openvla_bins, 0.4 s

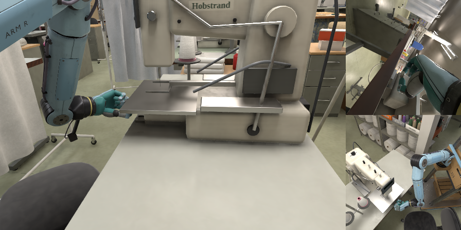R -131 -12 816, 97 18 13, -4 -42 91, 7, tips 18 30 106, 18 61 108, 6 44 68, -10 41 60, -22 40 54. Camera 361, -3 -91 -42

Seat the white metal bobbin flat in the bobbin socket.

146 132 127 128 131 119 13 128 128 128 128 128 128 128 128 128 128 128 128 128 128 128
